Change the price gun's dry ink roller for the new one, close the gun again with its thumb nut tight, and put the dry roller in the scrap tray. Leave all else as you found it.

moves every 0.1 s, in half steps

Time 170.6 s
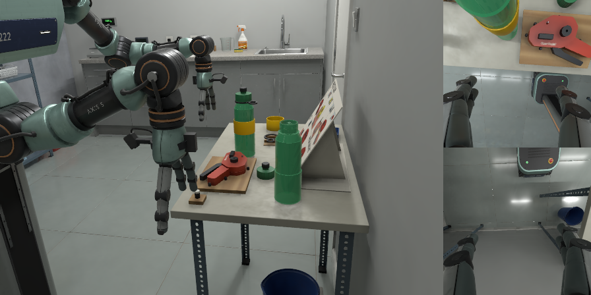C521 R476582395501600500521500598126t500425646i512574647m488574647e402549410 L484586575500600499480499402126t500575645i512426647m488426647e406533593

R497498498 L497498498
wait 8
Lt500499500i500501500m500501500
L497496498500502500500t500491500i500509500m500509500
L498496496500504500500t500488500i500512500m500512500
L498494492500508500500t500489500i500511500m500511500
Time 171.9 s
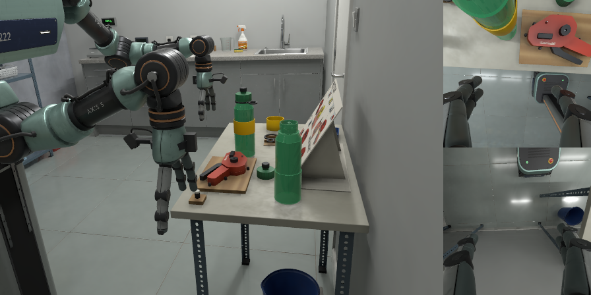C521 R476582395501600500521500598126t500425646i512574647m488574647e402549410 L484586574500600499478499403112t500565646i512436647m488436647e406533593

L496494486501512498500t500492500i500511500m500511500
L497496482501518498500t500493500i500511500m500511500
L497496477500522500500t500494500i500511500m500511500
L496494475500524500500t500494500i500511500m500511500
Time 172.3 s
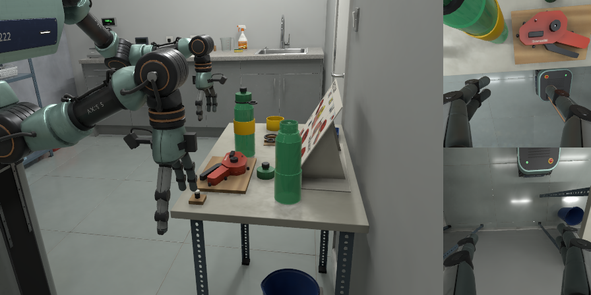C521 R476582395501600500521500598126t500425646i512574647m488574647e402549410 L484586570500600499464499407091t500557646i512449647m488449647e406535590

L496492472500528500500t500494500i500511500m500511500
L497492470500530500500t500493500i500511500m500511500
L497494470500530500500t500492500i500510500m500510500
L497494470500530500500t500491500i500505500m500505500
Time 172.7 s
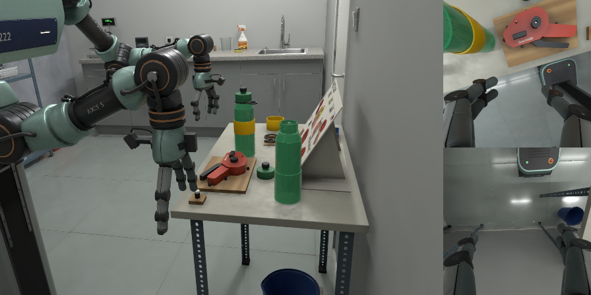C521 R476582395501600500521500598126t500425646i512574647m488574647e402549410 L484585564500600499444499417070t500548646i512461647m488461647e407539586

L496492472500530500500t500491500i500504500m500504500
L496492472500530500500t500491500
L497494473500530500500t500500499i500504499m500504499
L498494471500528500500t500489498i500512498m500512498
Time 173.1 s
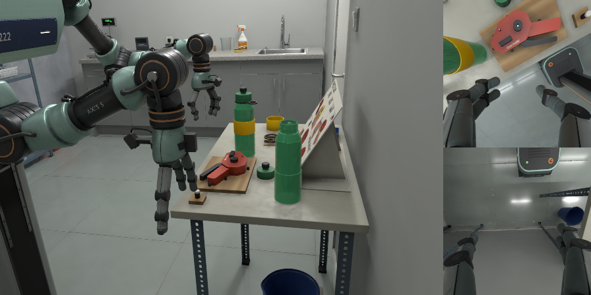C521 R476582395501600500521500598126t500425646i512574647m488574647e402549410 L483584558500600499426499432059t500541646i512465646m488465646e408542581

L499494469500530500500t500497500i500502500m500502500
L501496470500530500500t500486498i500507499m500507499
L503496472500530500500t500501501i500494501m500494501
L506494474500530500500
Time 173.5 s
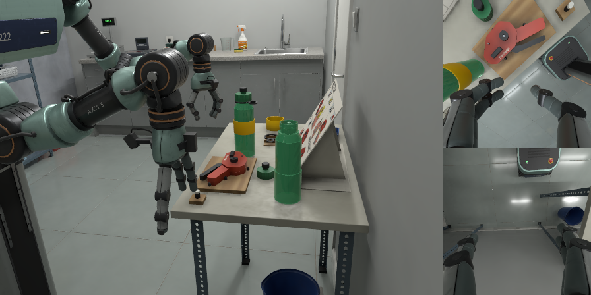C521 R476582395501600500521500598126t500425646i512574647m488574647e402549410 L484583551499600499413499451047t500533645i512468646m488468646e409546575

L508494475500530500500t500506501
L509496473501530498500
L509498473501528498500
L511498474500530500500
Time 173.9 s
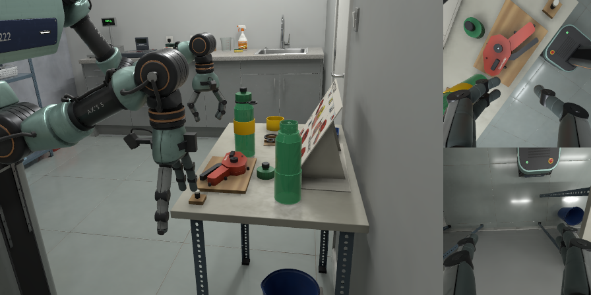C521 R476582395501600500521500598126t500425646i512574647m488574647e402549410 L487583545500600499404499472055t500537646i512464647m488464647e412549567

L514496476500530500500
L515498479500528500500
L515498479500530500500
L515496479500530500500
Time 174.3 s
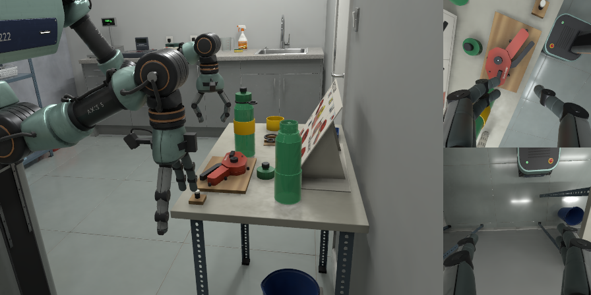C521 R476582395501600500521500598126t500425646i512574647m488574647e402549410 L490583540499600499400499495055t500537646i512464647m488464647e416551559

L515496479500528500500
L512498479501526498500
L510498483501522498500
L508498486500518500500
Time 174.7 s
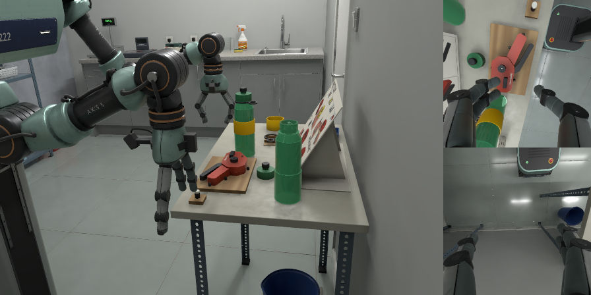C521 R476582395501600500521500598126t500425646i512574647m488574647e402549410 L493583536499600500401499513055t500537646i512464647m488464647e419551553

L506498490500514500500
L504498493500510500500
L500498496500506500500
hold
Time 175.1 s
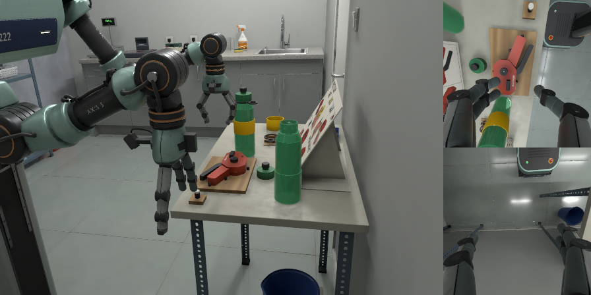C521 R476582395501600500521500598126t500425646i512574647m488574647e402549410 L494583534499600500402499520055t500537646i512464647m488464647e420551551

L498496499
hold
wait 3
L496498500
L496496500
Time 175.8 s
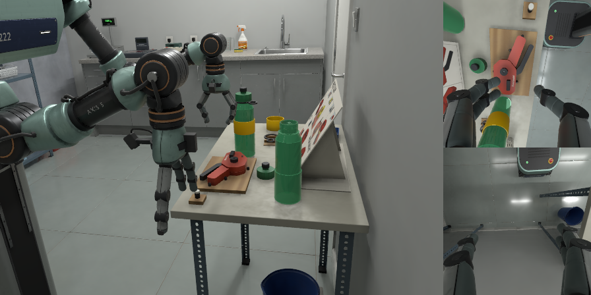C521 R476582395501600500521500598126t500425646i512574647m488574647e402549410 L494582534499600500402499520055t500537646i512464647m488464647e420551551

hold
hold
hold
R497504501 L497504501
R497516501e503516499 L497516501e501518498
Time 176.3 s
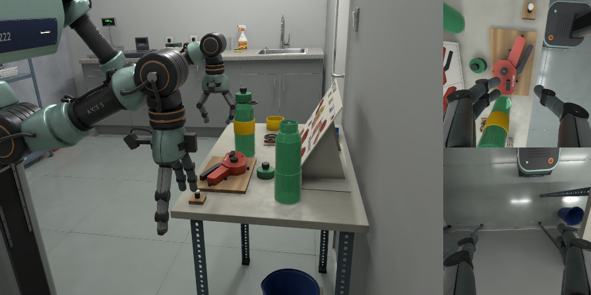C521 R476583395501600500521500598126t500425646i512574647m488574647e402549410 L494583534499600500402499520055t500537646i512464647m488464647e420551551

R497532501e503534499 L497532498e501536498
R498542499e503542499 L498542499e502544497
R500542500e503540499 L498542499e501542498
R498538499e503538499 L498536499e503540499
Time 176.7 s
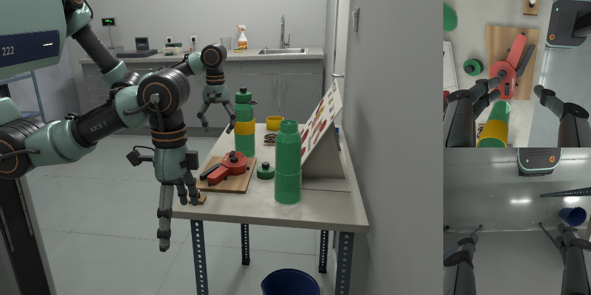C521 R476592395501600500521500598126t500425646i512574647m488574647e402557410 L494592534499600500402499520055t500537646i512464647m488464647e420560551

R497522501e504528498 L497522501e503530499
hold
R498498499
hold
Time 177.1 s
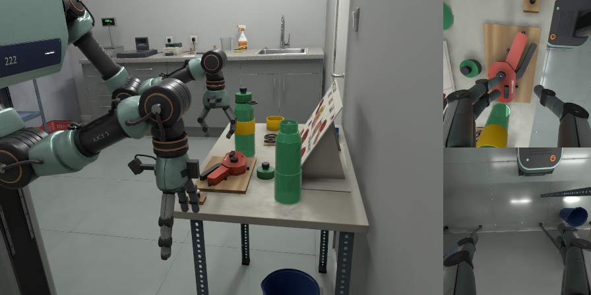C521 R476595395501600500521500598126t500425646i512574647m488574647e402561410 L494594535499600500402499520055t500537646i512464647m488464647e420563551

L498500499
hold
L501502498t500498500i500501500m500501500
L509510501t500489498i500508499m500508499
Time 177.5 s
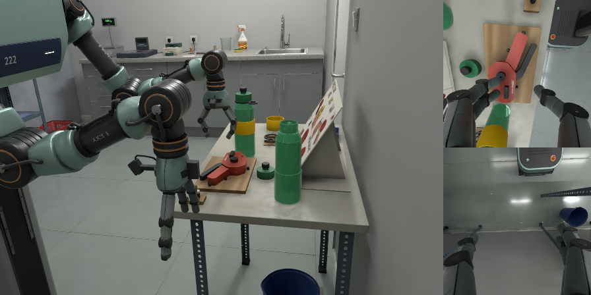C521 R476595395501600500521500598126t500425646i512574647m488574647e402561410 L494595534499600500402499520055t500537646i512464647m488464647e420563551

L518518501t500498500i500501500m500501500
L524526503t500487497i500511498m500511498
L527532502t500502500i500500501m500500501
L528534503i500499500m500499500
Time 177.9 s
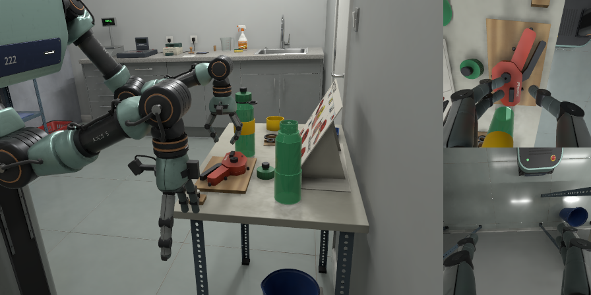C521 R476595395501600500521500598126t500425646i512574647m488574647e402561410 L499601535498600500402499520038t500527644i512472646m488472646e423562549

L528532503
L524526503t500503501i500498500m500498500
L518518501
hold
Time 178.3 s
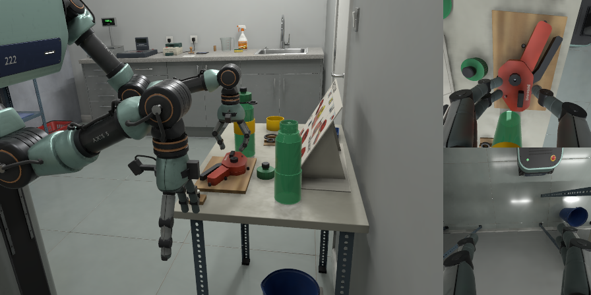C521 R476595395501600500521500598126t500425646i512574647m488574647e402561410 L505607535498600500402499520047t500533645i512468646m488468646e427560547

hold
hold
Lt500498500i500502500m500502500
L498500499t500495500i500505500m500505500
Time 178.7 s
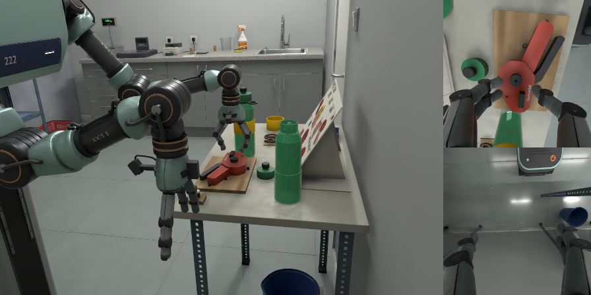C521 R476595395501600500521500598126t500425646i512574647m488574647e402561410 L505607535499600500402499520047t500533645i512469646m488469646e427560547

L498504499
L498506499t500494499i500504499m500504499
R497498501 L498508499t500498500i500501500m500501500
L498508499t500493498i500505499m500505499
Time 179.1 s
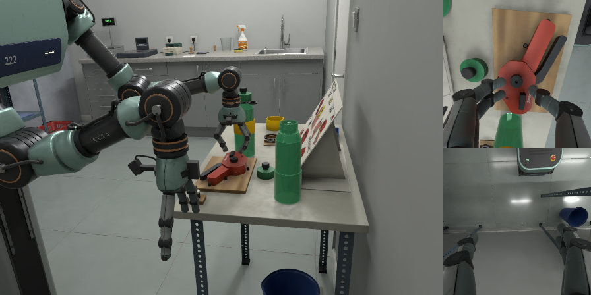C521 R476595395501600500521500598126t500425646i512574647m488574647e402561410 L506609535499600500402499520037t500527645i512473646m488473646e427561546

L497508501t500499500i500500501m500500501
L497508501t500502501
L498510499
L498510499
